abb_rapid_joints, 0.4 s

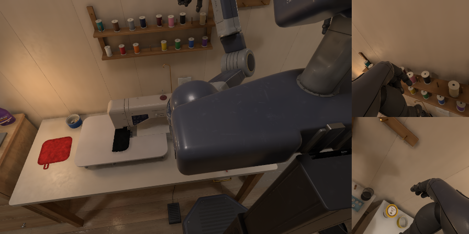R joints 53 85 -30 91 62 -115 17, 488 -347 1378, 0 0 -100, 100 0 0, 96, tips 15 -12 123, 21 106 124, 4 106 125, -13 107 122, -28 104 102. L joints -38 91 29 70 -65 -98 28, 620 120 1434, 31 -14 -94, -73 -67 -14, 26, tips 15 -18 125, 15 -75 125, 6 -44 75, -10 -40 66, -22 -39 60. Torso joints 747. Base. Camera -203 277 1749, 64 -5 -77, -13 -99 -4
T_ROB_R: MoveAbsJ [52.7,85.4,-30.1,90.5,62.1,-115.3,16.5], vmax, fine, tool0;
T_ROB_R: g_MoveTo 96.0;
T_ROB_R: Set_thumb [14.9,-12.0,123.1];
T_ROB_R: Set_index [21.1,105.6,124.2];
T_ROB_R: Set_middle [3.9,106.2,125.3];
T_ROB_R: Set_ring [-12.6,106.7,121.6];
T_ROB_R: Set_little [-28.2,104.4,102.2];
T_ROB_L: MoveAbsJ [-37.5,91.1,29.5,70.4,-64.8,-97.7,27.8], vmax, fine, tool0;
T_ROB_L: g_MoveTo 26.4;
T_ROB_L: Set_thumb [15.4,-18.1,124.7];
T_ROB_L: Set_index [15.4,-75.5,125.5];
T_ROB_L: Set_middle [6.2,-43.5,74.5];
T_ROB_L: Set_ring [-10.0,-39.9,66.3];
T_ROB_L: Set_little [-21.7,-39.3,60.0];
Set_torso [747.3];
Set_base [0.0,0.0,0.0];

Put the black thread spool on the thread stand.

T_ROB_L: MoveAbsJ [-37.2,89.7,28.4,67.8,-68.8,-95.8,43.3], vmax, fine, tool0;
T_ROB_L: g_MoveTo 25.8;
T_ROB_L: Set_thumb [15.3,-18.0,124.6];
T_ROB_L: Set_index [15.4,-75.4,125.4];
T_ROB_L: Set_middle [6.2,-43.5,74.8];
T_ROB_L: Set_ring [-10.1,-40.0,65.8];
T_ROB_L: Set_little [-21.5,-39.3,60.1];
Set_base [0.1,0.0,0.0];
